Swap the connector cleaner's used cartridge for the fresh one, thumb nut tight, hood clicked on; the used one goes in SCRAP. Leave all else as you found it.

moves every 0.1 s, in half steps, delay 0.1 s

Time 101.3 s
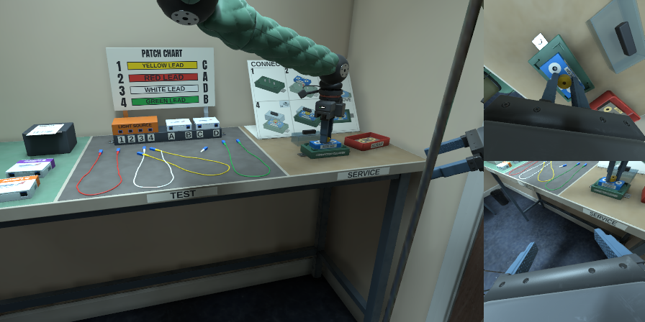C522 R599566404426551545548492588110e651555255 L567578483500600500566501575024e474482408

L501498496500616500500
L499498496500616500500e511482512
L499498496500614500500
L499498496500614500500
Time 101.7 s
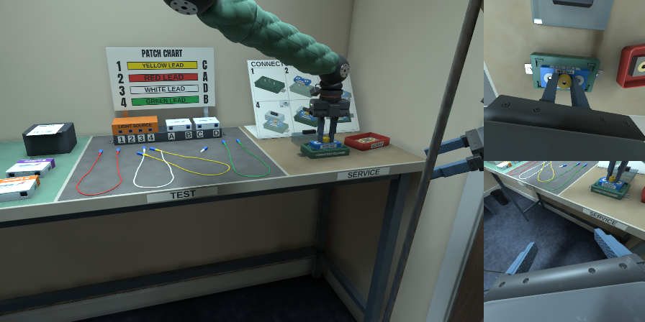C522 R599566404426551545548492588110e651555255 L567578483500600500600500501024e474477410

L499498496500598500500e509490505
L499498496500572500500
L499498496500542500500
hold
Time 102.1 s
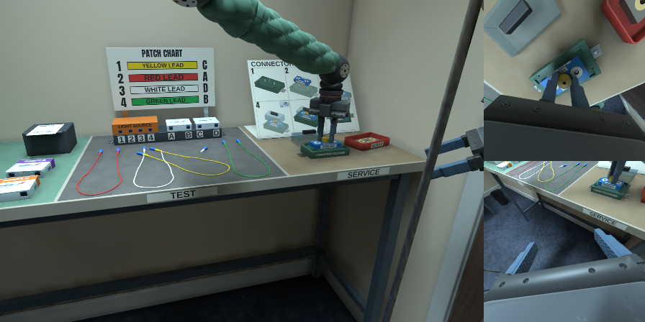C522 R599566404426551545548492588110e651555255 L567578483500600500581500442024e475473412

hold
L499496498500500500500
hold
hold
hold
L499496498500500500500
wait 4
L499496498500500500510
hold
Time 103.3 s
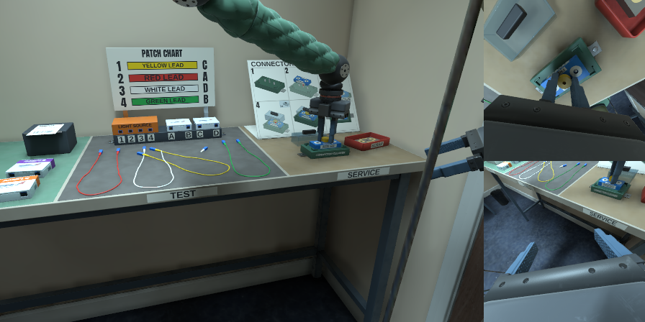C522 R599566404426551545548492588110e651555255 L567578483500600500579500438024e475473412

hold
hold
L499498498500488500500
L499498498500466500500
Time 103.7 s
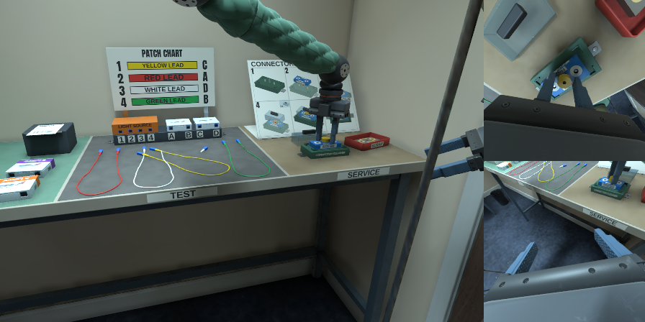C522 R599565404426551545548492588110e651555255 L567578483500600500579500438034e475473412

L499498496500438500500
L501496498500410500500e508520494
L499498498500392500500
L499496498500388500500e506520494
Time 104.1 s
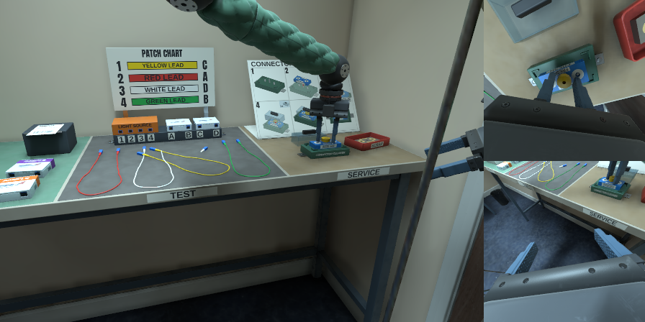C522 R599566404426551545548492588110e651555255 L567579483500600500597500477034e475476411

L499498496500386500500
L498496499502386501500
L499498498502386501500e509524492
L499498498500384500500
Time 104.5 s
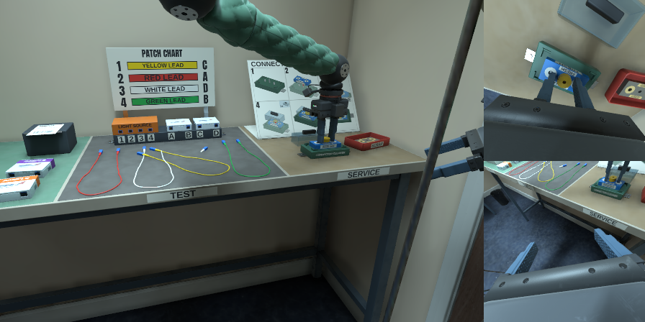C522 R599566404426551545548492588110e651555255 L567578483500600500583500555034e474480409

L501498498500384500500
L499498498500384500500e511528491
L499498498500386500500
L499496498500384500500
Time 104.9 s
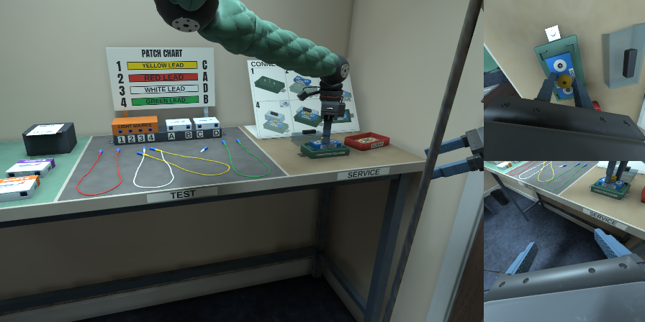C522 R599566404426551545548492588110e651555255 L567579483500600500525500597034e474485406

L499498498500384500500e512528489
L501498498500386500500
L501496498500386500500
L501498496500384500500e512532487
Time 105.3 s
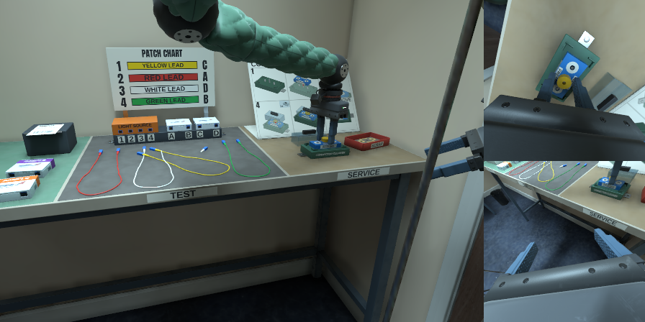C522 R599565404426551545548492588110e651555255 L567578483500600500437500578034e474490404

L499496498502382501500
L499498498500384500500
L499498498500384500500e517530486
L499498498500386500500
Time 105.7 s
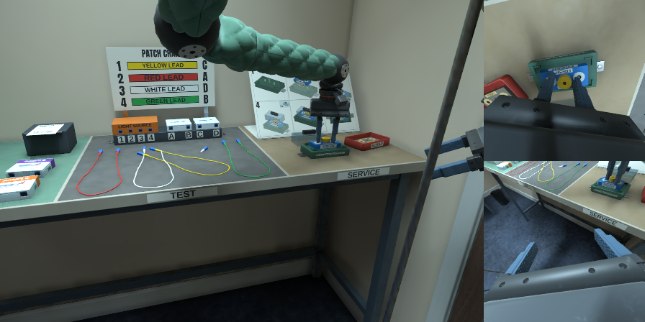C522 R599566404426551545548492588110e651555255 L567578483500600500400500504034e475497400

L501496498500396500500
L499498498500418500500
L501496498502444501500e514512496
L501498498502474501500
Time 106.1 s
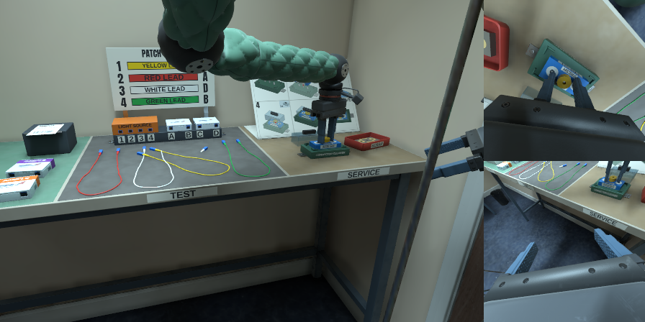C522 R599566404426551545548492588110e651555255 L567578483500600500423500436034e477503396

L501496498500494500500
hold
L499496498500500500466
hold
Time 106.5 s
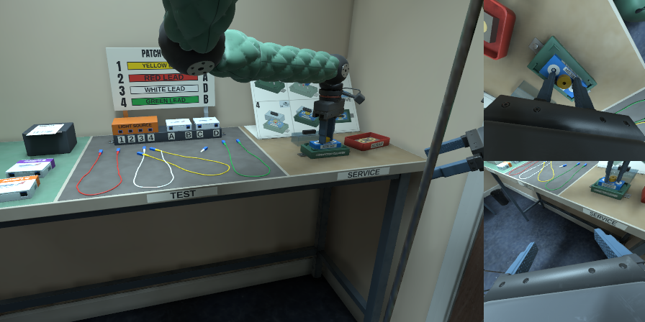C522 R599566404426551545548492588110e651555255 L567579483500600500431500428034e477503396

hold
hold
hold
hold
L499498498500524500500
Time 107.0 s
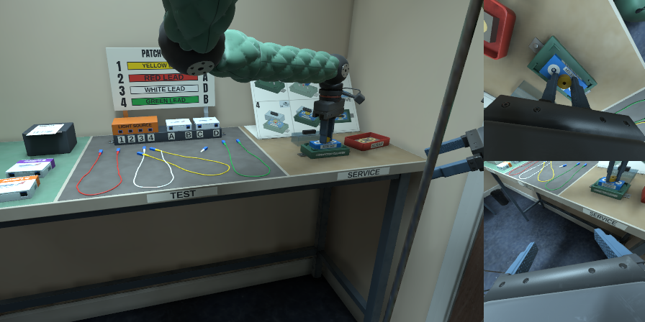C522 R599566404426551545548492588110e651555255 L567578483500600500431500427025e477503396

L499498498500550500500
L499498498500582500500
L499498498500602500500e500470521
L499498498500614500500
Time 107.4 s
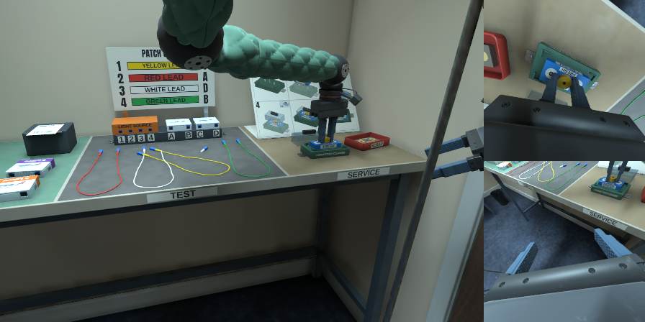C522 R599565404426551545548492588110e651555255 L567578483500600500407500463025e476501398

L499498498500616500500
L499498498500614500500e502468520
L499498498500616500500
L501498498500618500500
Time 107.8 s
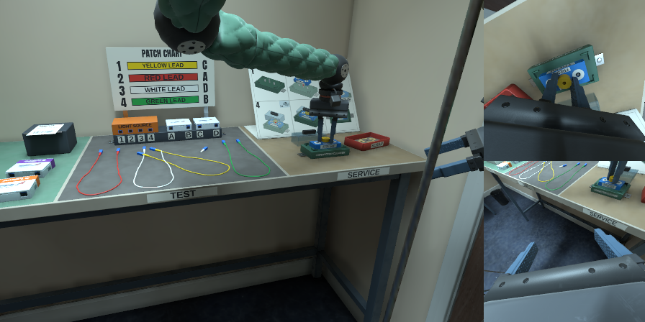C522 R599565404426551545548492588110e651555255 L567579483500600500410500544025e475494402

L501498498500614500500e507474517
L501498498500616500500
L501498498500614500500
L501498498500616500500e508476515
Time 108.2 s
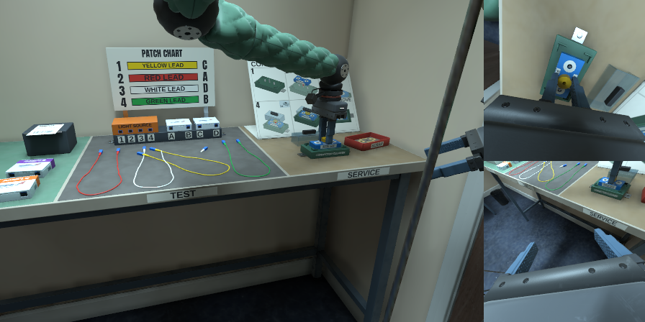C522 R599566404426551545548492588110e651555255 L567579483500600500472500596025e474488405

L501498496500616500500
L501498496500618500500
L501498496500614500500e510478514
L501498496500616500500
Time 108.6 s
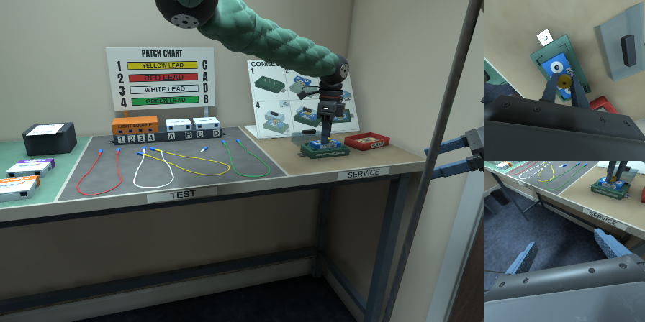C522 R599566404426551545548492588110e651555255 L567579483500600500553500585025e474483407

L501498496500614500500
L499498496500618500500e513482512
L499498496500616500500
L499498496500614500500
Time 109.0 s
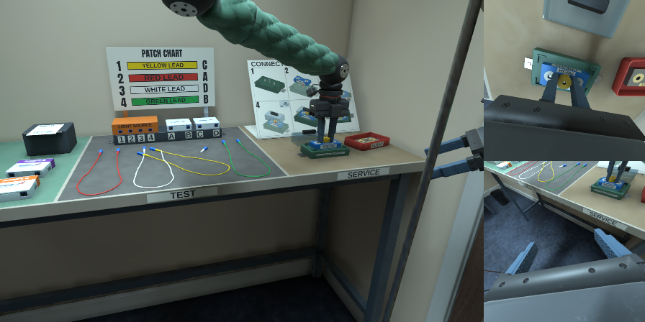C522 R599565404426551545548492588110e651555255 L567579483500600500598500517025e474478410

L499498496500610500500
L499496498500480500500e510508501
hold
hold
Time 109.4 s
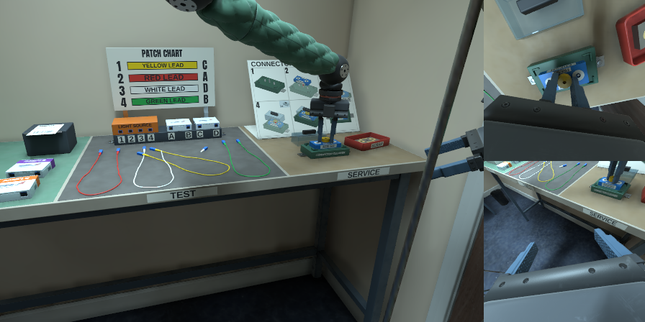C522 R599566404426551545548492588110e651555255 L567579483500600500599500483024e474476411

hold
hold
L500496500500500500516
hold
hold
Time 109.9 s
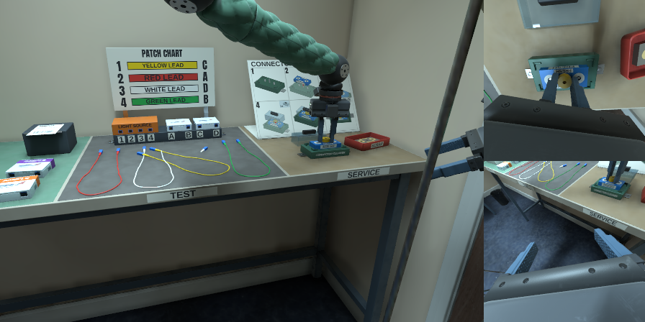C522 R599565404426551545548492588110e651555255 L567579483500600500600500495024e474476411

hold
L499494498
L499476498
L498454499502498501506
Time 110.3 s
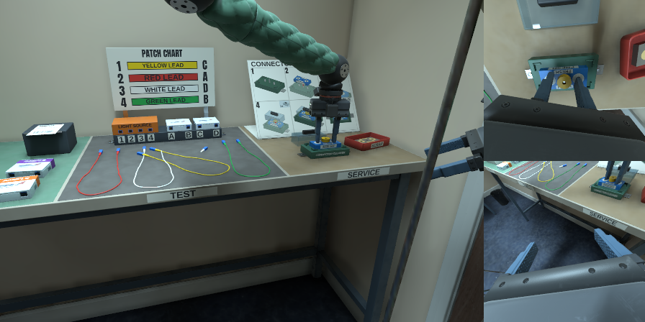C522 R599566404426551545548492588110e651555255 L567578483500600500600500495040e474476411

L495438511510494501500
L493436523520492502507
L491454537527490502500
L487474548530486503506e501484504
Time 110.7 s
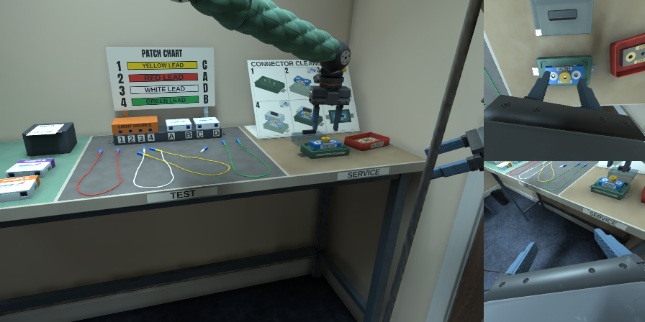C522 R599565404426551545548492588110e651555255 L566568486499600507600501499053e470471411

L484490552532486504500e507494504
L486492554532486504506e513496506
L486496554533486502500
L486494554533486502507
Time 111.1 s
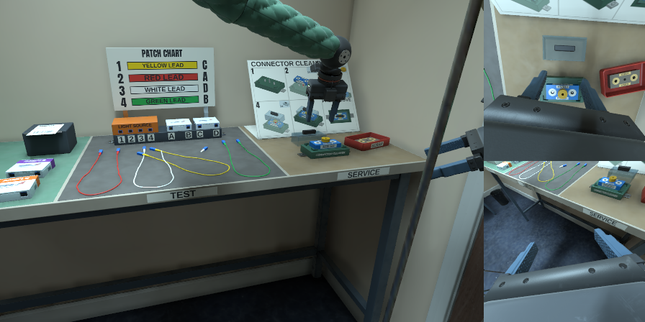C522 R599566404426551545548492588110e651555255 L563565497495596529600502509065e470468412

L484496554534486504500
L484498552534486504500
L487500542530486503500
L491500529526488504500
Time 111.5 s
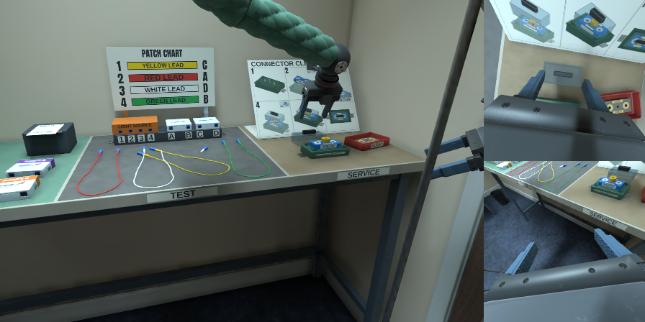C522 R599565404426551545548492588110e651555255 L560564509489586550598501520072e471469412

L496498513516494503500
hold
hold
hold
